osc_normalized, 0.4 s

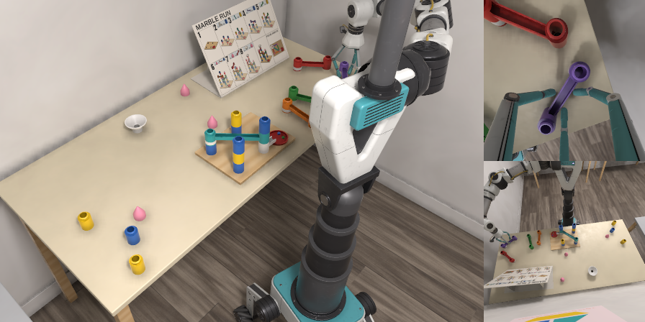R 590 -547 794, 0 0 -100, -59 -81 0, 43, tips 0 -28 200, 24 14 199, -24 14 200. Base. Camera -526 632 1873, 60 -36 -71, -51 -86 0

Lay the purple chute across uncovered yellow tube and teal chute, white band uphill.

[0.000, 0.004, -0.019, 0.003, 0.007, 0.000, 0.78, 0.000, 0.046, -0.011, -0.043, -0.024, -0.011, 0.042, -0.029, -0.011, 0.000, 0.000, 0.000]
